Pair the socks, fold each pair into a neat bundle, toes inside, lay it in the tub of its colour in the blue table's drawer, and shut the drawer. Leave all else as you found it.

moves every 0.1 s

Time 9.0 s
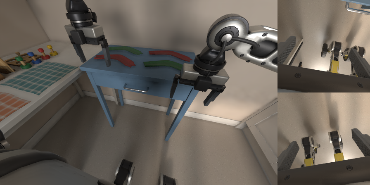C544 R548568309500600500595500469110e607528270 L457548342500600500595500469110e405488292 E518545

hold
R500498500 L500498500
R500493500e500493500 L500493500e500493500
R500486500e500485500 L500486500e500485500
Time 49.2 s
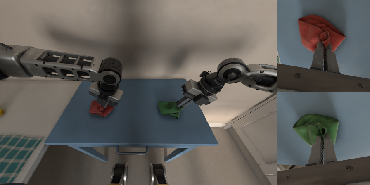C547 R548592312461592507590539483004e625534263 L462592313461592510589540477004e412527301 E500548

R502505500501503503500 L502504500500503503509
R498498500501501501517 L499498501500501501520
R497496500 L497496501
R497494501 L497493500
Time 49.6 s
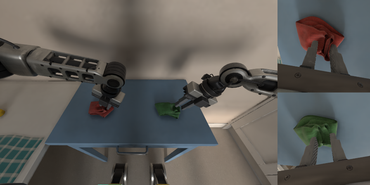C547 R549593312459591509589542481026e626534261 L462593313459591512587542475027e414526301 E500548

R501492500499500498500 L500491499499500497500
R504488499498500494510 L504489499499500494509
R507482499498501490500 L508483498497501490500
R509478498497502487500 L510478498496501487500
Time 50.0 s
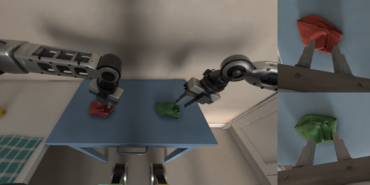C547 R550588312466594508592535480036e625532263 L463588313467594510590534474036e411524299 E500548

R508479498496503485500 L509479498496501485500
R505482498495505484500 L507482498495503485500
R503486499496507484500 L505486499495504485500
R502489499496507486504 L504489500496503486505
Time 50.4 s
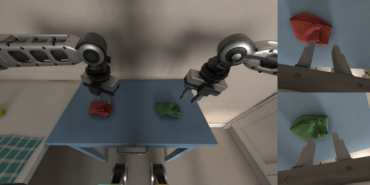C547 R552580311486599503595515473036e621528272 L466580312486599504594514469036e402523294 E500548

R501492499497506490500 L503492500497502490500
R500495499498504493500 L502495500498502494500
R500498499 L501498499498501497500
R500499500
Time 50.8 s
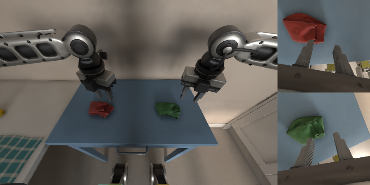C547 R553577310500600500594500466040e617526277 L467577312500600500594500466041e398524291 E500548

L500500500500500500500
hold
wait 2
B497500500
B488500500
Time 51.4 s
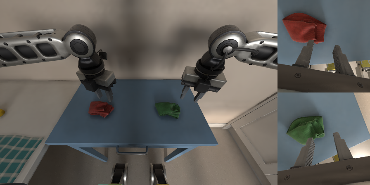C547 R553577310500600500594500466040e617526277 L467577312500600500594500466041e398524291 E500548

B474500500
B461500500
B450500500
B443500500
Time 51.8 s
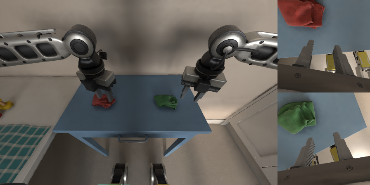C547 R553577310500600500594500466040e617526277 L467577312500600500594500466041e398524291 E500548

B438500500
B437500500
B439500500
B445500500
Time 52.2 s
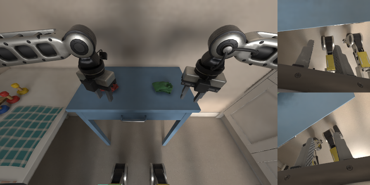C547 R553577310500600500594500466040e617526277 L467577312500600500594500466041e398524291 E500548

B453500500
B463500500
B475500500
B489500500
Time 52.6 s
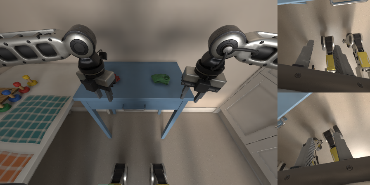C547 R553577311500600501594500466040e617526278 L467577312500600501594500466041e398524291 E500548

hold
hold
hold
hold
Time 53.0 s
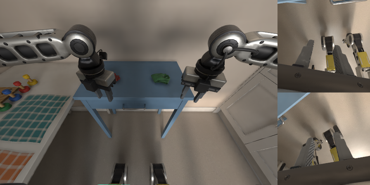C547 R553577310500600500594500466040e617526277 L467577312500600500594500466041e398524291 E500548

hold
hold
R496503500501502501500 L499500504500503500500
R491506500503505502500 L498500509500506500512
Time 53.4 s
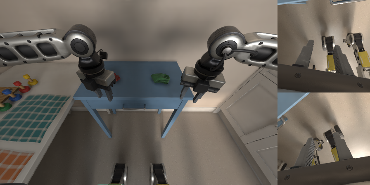C547 R552578310499600501593502464040e617526277 L467577313500600500593500463041e398524291 E500548

R485511501505508503500 L497501516500511500500
R479516501506511504500 L496501521500516500515
R475519501507514505500 L495501525500518500500
R474519501508514506500 L495501526500519500510
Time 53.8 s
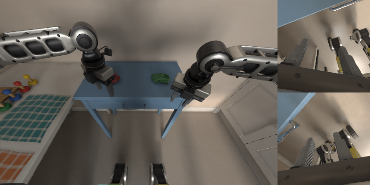C547 R542585311494599512585511448040e614529280 L465578322500600500582500443073e399525292 E500548

R474519500508514506500 L495501527501519500500
R474519501508514506500 L495501527501519500510
R474519501508515506500 L495501527500520500500
R474519501508515506500 L495501526500520500510
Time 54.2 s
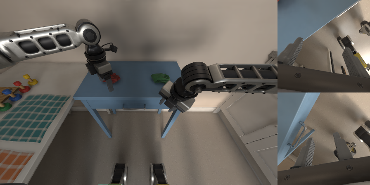C547 R531593311490596525571525434040e609534286 L463578334500600499562499421093e402526294 E500548

R474518501508514506500 L494500526501519500500
R475518501508514506500 L494500527501519500513
R475519502508515506500 L495501527500520500500e511497507
R475519503508515506496 L495502526500520500500
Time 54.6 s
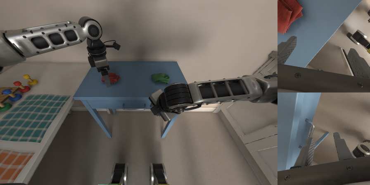C547 R520601312489592539552539424040e600543293 L461578345500600499536499407106e406526297 E500548

R475518505508514506500 L495502527501519500500
R476518508508514506500 L495504527501519500500
R477518511508515506500e471520508 L495505527501520500500
R477518512508515506500 L494505526500520501500
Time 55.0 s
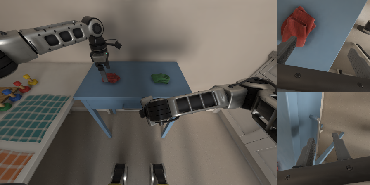C547 R510609316491585552531552420036e587553297 L459580357500600500508500400106e412527300 E500548

R476517513508514505500 L494505526500519501500
R476517513508514505500 L495506526501519500500
R477517512508514505500e467513504 L495506527501519500500
R478517511507513506500e466503507 L495505526501519500500
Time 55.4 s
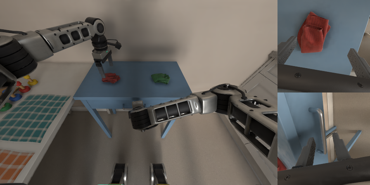C547 R500617321497578562510562422036e573561298 L456582368500600499480499402106e421528304 E500548

R482514511506511505500e470497507 L496504520501515500500
R488512509505508503500e477496505 L497503514500511500500
R493507506503504502500e486495504 L498501508500506500500
R497504503e494495503 L500501504
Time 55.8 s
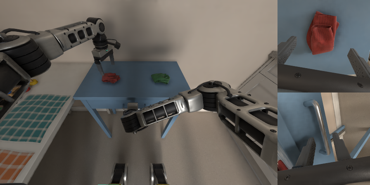C547 R495621325500574567500567426036e563560301 L455583374500600499466499406106e429529307 E500548

Re498496502
hold
R500500500
hold
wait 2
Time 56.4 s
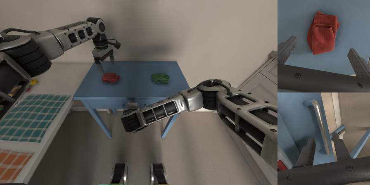C547 R495621325500574567500567426036e562559301 L455583374500600500466500406106e430529307 E500548

R500504504
R501509508e496495502
R500513511e494493503
R500514513e495497501
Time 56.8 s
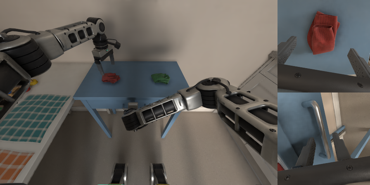C547 R495625328500574567500567426036e561557302 L455583374500600500466500406106e429529307 E500548

R501513512 L500500500
R501510509500500500485
R500506506
R499503503500500500488
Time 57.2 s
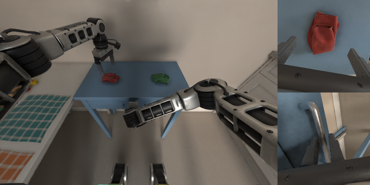C547 R495629332500574567500567426021e560558302 L455584374500600500466500406106e430529307 E500548

hold
R500502500
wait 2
R500502495498500500500
R500502488497500500500
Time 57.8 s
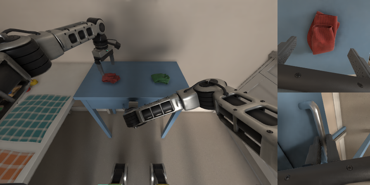C547 R495629333500574567500567426012e560558302 L455584374500600500466500406106e429529307 E500548

R500503477494500500500
R500503468491500500500
R500503461488500500500
R500504457485500500500
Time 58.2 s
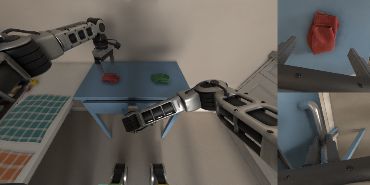C547 R495629323500580561500561420012e561559301 L455584374500600500466500406106e430529307 E500548

R500504455483500500500
R500504455482500500500
R500504455482500500500
R500504453483500501500
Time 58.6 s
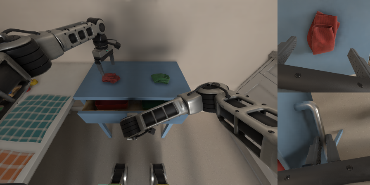C547 R495630303500593538500538407012e562561300 L455584374500600500466500406106e430529307 E500548

R500504451484500501500
R500503449486500500500
R500503449487500500500
R501503449488500500500
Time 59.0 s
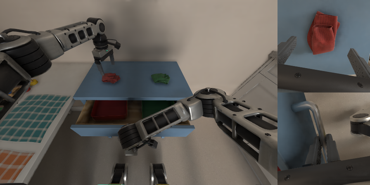C547 R495630283500598519500519402012e562566298 L455584374500600500466500406106e430529307 E500548

R501502454490500500500
R501502461492500500500
R501502472495500499500
R501502481497500499504
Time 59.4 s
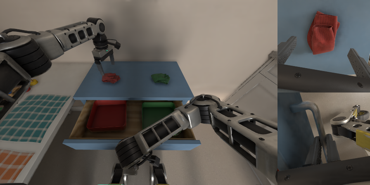C547 R495630268500600509500509400012e559571295 L455584374500600500466500406106e430529307 E500548

R501501489
R501499494499501500506
R500497496
R500495498
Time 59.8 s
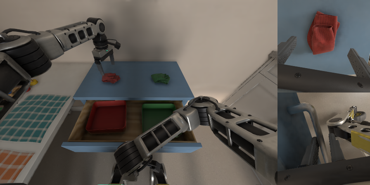C547 R495630265500600507499507400022e558572294 L455584374500600500466500406106e430529307 E500548

R500490499
R500482499
R500469500
R500458501e493480513
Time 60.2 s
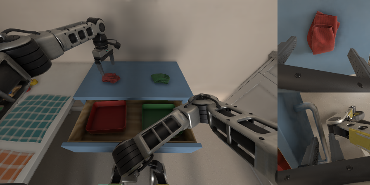C547 R495624264500600507499507400022e557569296 L455584374500600500466500406106e430529307 E500548

R501453503e491467518
R504454507499500500509e496460519
R510462517499502500500e511466514
R516472528499504500518
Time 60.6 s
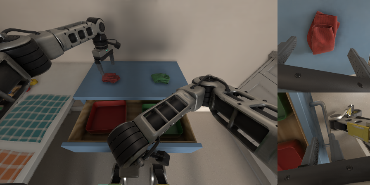C547 R497603268500600507498507400022e558555303 L455583374500600500466500406106e430529307 E500548

R521479537499505500500
R523484542498506500528
R524486545498506500500
R525487545499506500517
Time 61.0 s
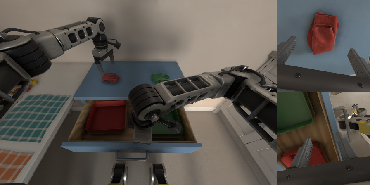C547 R506595285500600504490504401050e576547303 L455583374500600500466500406106e429529307 E500548

R525486545499506500500
R525486545499506499510
R524486545499506499500
R524486545499506500510
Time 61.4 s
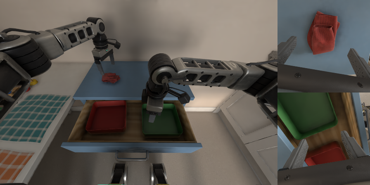C547 R517589305500600502481502402069e588542299 L455583374500600500466500406106e429529307 E500548

R524487545499506500500
R524488545499506500506
R521491547499504500500
R518495549500502500506
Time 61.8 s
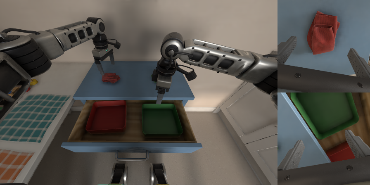C547 R527584324500600500473500404085e593538297 L455583374500600500466500406106e429529307 E500548

R515498550
R514499551501500500506
R514499551
R514500551500500500509
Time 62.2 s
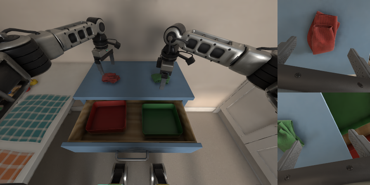C547 R534583346499600500473499404097e589536300 L455583374500600500466500406106e429529307 E500548

R513500551
R513500550
R511501542
R507501533
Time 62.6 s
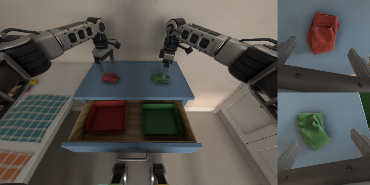C547 R540583367499600499472498404106e576533305 L455583374500600500466500406106e430529307 E500548

R503502521
R501502510
R500501504
hold
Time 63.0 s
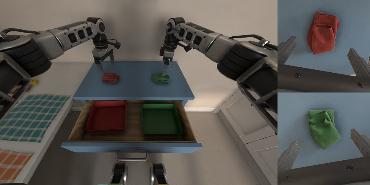C547 R541583372499600499473499404106e570532306 L455583374500600500466500406106e429529307 E500548

hold
hold
hold
hold
R496509501 L499508500
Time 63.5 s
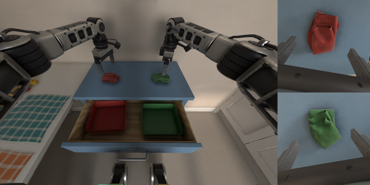C547 R541583372500600500473500404106e570532306 L455583374500600500466500406106e430529307 E500548

R493518501 L498517501
R492527501 L498526502
R494531502 L499530502
R497532501 L500532501
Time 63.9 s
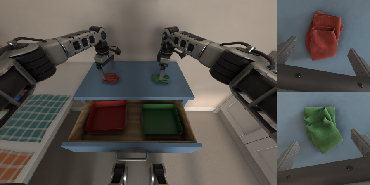C547 R538593373500600500473500404106e566537307 L455593374500600500466500406106e431534307 E500548

R498530500 L500530500
R500523500 L500523500
R500515500501500500476 L499515500501501500475
R500507499 L499507499
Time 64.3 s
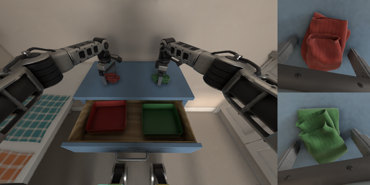C547 R538604373500600500473500404098e564542306 L455604374500600500466500406105e432539306 E500548

R500502499500500500460 L499502499500500500460
R499500499 L500500499500499500476
R499500498500500500490 L500500498500500500490
R499500498500500500490 L499500498500500500490
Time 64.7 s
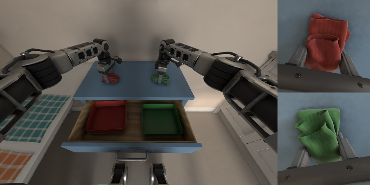C547 R538604372500600500473500404048e565542306 L454604374500600500466500406055e431540306 E500548

R500500498500500500490 L499500498500500500490
R500500498500500500490 L500500499500500500490
R500500499500500500490 L500500499500500500490e499495501
R500499499500500500490 L500499499500500500490e499495501
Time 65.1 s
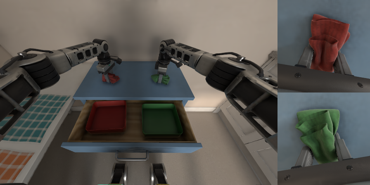C547 R538604372500600500473500404028e566542306 L454604373500600500466500406035e430539306 E500548

R500497499500500500490 L499496499500500500490
R500493499500500500490 L499493498500500500490
R500487498500500500490 L500487498500500500490
R500479496 L501479496500500500491
